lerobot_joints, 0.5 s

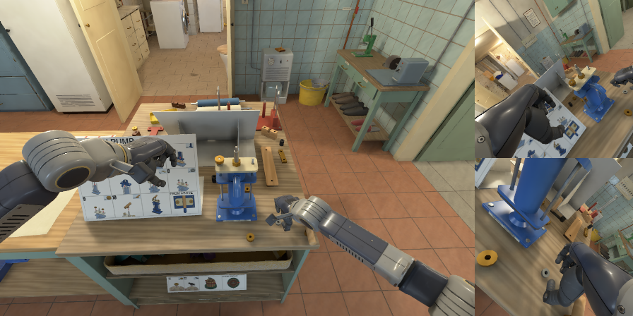R joints 51 48 -98 85 26 -48 37, 536 -152 29, 1 0 -100, 98 22 1, 22, tips 17 22 106, 16 74 108, 6 43 74, -10 41 65, -22 40 59. L joints 66 75 -73 120 62 -66 33, 483 171 325, 20 -15 -97, -92 32 -24, 25, tips 15 -19 124, 15 -75 125, 7 -43 75, -10 -40 66, -22 -39 59. Torso joints 669. Base. Head 0 43. Camera 116 1 715, 73 0 -68, 0 -100 0
{"right_j1.pos": 51.1, "right_j2.pos": 47.8, "right_j3.pos": -97.5, "right_j4.pos": 84.7, "right_j5.pos": 26.0, "right_j6.pos": -48.5, "right_j7.pos": 37.1, "right_grip.pos": 23, "right_thumb_x.pos": 16.9, "right_thumb_y.pos": 22.0, "right_thumb_z.pos": 106.4, "right_index_x.pos": 16.3, "right_index_y.pos": 73.9, "right_index_z.pos": 108.0, "right_middle_x.pos": 6.2, "right_middle_y.pos": 43.4, "right_middle_z.pos": 74.0, "right_ring_x.pos": -10.1, "right_ring_y.pos": 41.0, "right_ring_z.pos": 65.0, "right_little_x.pos": -21.9, "right_little_y.pos": 39.8, "right_little_z.pos": 58.6, "left_j1.pos": 65.8, "left_j2.pos": 74.8, "left_j3.pos": -73.3, "left_j4.pos": 119.9, "left_j5.pos": 61.9, "left_j6.pos": -65.7, "left_j7.pos": 32.8, "left_grip.pos": 26, "left_thumb_x.pos": 15.0, "left_thumb_y.pos": -18.8, "left_thumb_z.pos": 124.3, "left_index_x.pos": 15.2, "left_index_y.pos": -74.9, "left_index_z.pos": 125.4, "left_middle_x.pos": 6.6, "left_middle_y.pos": -43.3, "left_middle_z.pos": 74.6, "left_ring_x.pos": -9.8, "left_ring_y.pos": -40.0, "left_ring_z.pos": 65.8, "left_little_x.pos": -21.5, "left_little_y.pos": -39.1, "left_little_z.pos": 59.5, "t1.pos": 668.8, "forward.pos": 0.0, "left.pos": 0.0, "turn_left.pos": 0.0, "pan.pos": 0.1, "tilt.pos": 42.9}

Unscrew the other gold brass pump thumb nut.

{"right_j1.pos": 63.2, "right_j2.pos": 54.5, "right_j3.pos": -95.6, "right_j4.pos": 105.3, "right_j5.pos": 33.5, "right_j6.pos": -55.6, "right_j7.pos": 34.3, "right_grip.pos": 21, "right_thumb_x.pos": 16.5, "right_thumb_y.pos": 21.5, "right_thumb_z.pos": 106.4, "right_index_x.pos": 16.3, "right_index_y.pos": 72.1, "right_index_z.pos": 107.8, "right_middle_x.pos": 6.2, "right_middle_y.pos": 43.5, "right_middle_z.pos": 73.8, "right_ring_x.pos": -10.1, "right_ring_y.pos": 40.0, "right_ring_z.pos": 66.0, "right_little_x.pos": -21.0, "right_little_y.pos": 39.5, "right_little_z.pos": 59.9, "left_j1.pos": 40.5, "left_j2.pos": 82.6, "left_j3.pos": -75.1, "left_j4.pos": 94.0, "left_j5.pos": 71.4, "left_j6.pos": -65.4, "left_j7.pos": 18.8, "left_grip.pos": 29, "left_thumb_x.pos": 14.9, "left_thumb_y.pos": -16.6, "left_thumb_z.pos": 124.3, "left_index_x.pos": 15.2, "left_index_y.pos": -76.6, "left_index_z.pos": 125.4, "left_middle_x.pos": 6.7, "left_middle_y.pos": -43.3, "left_middle_z.pos": 74.7, "left_ring_x.pos": -9.9, "left_ring_y.pos": -40.0, "left_ring_z.pos": 65.8, "left_little_x.pos": -21.4, "left_little_y.pos": -39.2, "left_little_z.pos": 59.5, "t1.pos": 669.5, "forward.pos": -0.2, "left.pos": 0.1, "turn_left.pos": 0.0, "pan.pos": 0.0, "tilt.pos": 42.9}
